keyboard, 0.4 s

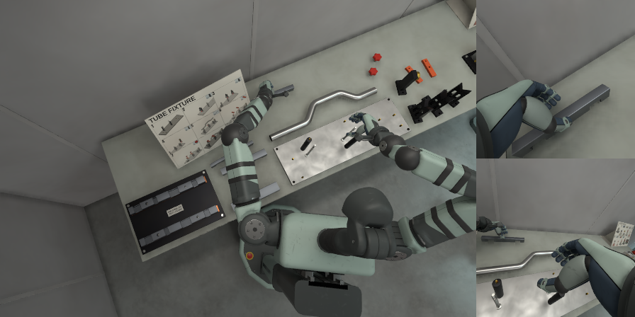R 393 957 373, -42 89 15, 31 -1 95, 47, tips 12 10 105, 18 69 105, 3 69 106, -11 69 102. L 150 1205 646, 44 88 16, 34 0 -94, 36, tips 13 -15 104, 17 -63 105, 3 -63 105, -10 -64 103. Base. Camera 1258, -1 97 26, 100 1 0

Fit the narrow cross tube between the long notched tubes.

L> d1 f25 x10 thumb 0 -6 0 index 0 3 0 middle 0 6 0 ring 0 7 0
